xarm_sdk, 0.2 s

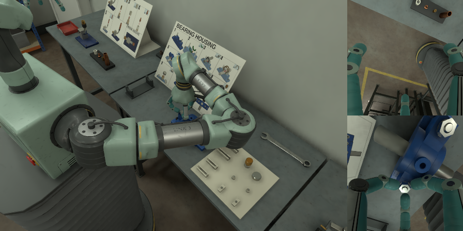R 436 -194 83, 0 0 -100, -98 20 0, 23, tips 0 -19 133, 17 9 133, -17 10 132. L 379 555 324, 0 0 -100, 65 -76 0, 142, tips 0 82 147, 71 -41 147, -71 -41 147. Base. Camera -93 -565 792, 52 41 -75, 62 -78 0
right.set_servo_cartesian([436.3, -193.8, 83.1, 179.8, 0.1, -101.7])
right.set_gripper_position(137)
right.move_thumb(0.0, -19.4, 132.7)
right.move_index(17.1, 9.5, 133.0)
right.move_middle(-16.7, 9.8, 132.3)
left.set_servo_cartesian([378.7, 555.1, 324.1, 179.9, 0.2, 40.5])
left.set_gripper_position(850)
left.move_thumb(0.0, 82.0, 146.6)
left.move_index(71.1, -41.0, 146.5)
left.move_middle(-71.1, -41.0, 146.5)
base.move(0.0, 0.0, 0.0)

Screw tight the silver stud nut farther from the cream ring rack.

right.set_servo_cartesian([436.5, -193.5, 81.9, 179.8, 0.2, -101.7])
right.set_gripper_position(138)
right.move_thumb(0.0, -19.8, 132.7)
right.move_index(17.3, 8.8, 132.8)
right.move_middle(-16.1, 10.3, 132.2)
left.set_servo_cartesian([379.0, 555.1, 324.1, 179.9, 0.2, 40.5])
base.move(-0.1, 0.0, 0.0)
